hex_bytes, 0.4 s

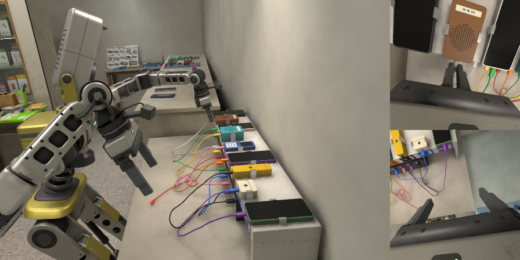R -124 325 561, 42 91 3, 5 1 -100, 110. L 50 452 1272, 26 97 1, 5 0 -100, 9. Base. Camera 610, -2 37 93, 100 6 0

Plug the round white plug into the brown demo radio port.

80080080080080080000083180380D81A7F87EBFFF800800800
